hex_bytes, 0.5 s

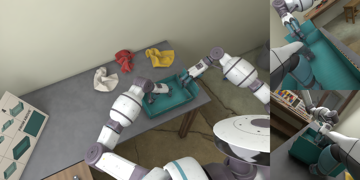R 301 1201 772, -29 95 -14, -86 -32 -40, 32, tips 22 31 153, 30 84 155, 5 84 155. L 121 1246 691, 1 100 1, -91 2 -42, 111, tips 21 8 153, 30 -123 155, 6 -123 153. Base. Camera 2007, -3 85 52, 100 4 0

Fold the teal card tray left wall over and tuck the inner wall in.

7FF8177ED74F80E805B797FB7E97FF8008168017FE82180580080080080080080015B800800800800800800800800800800800800
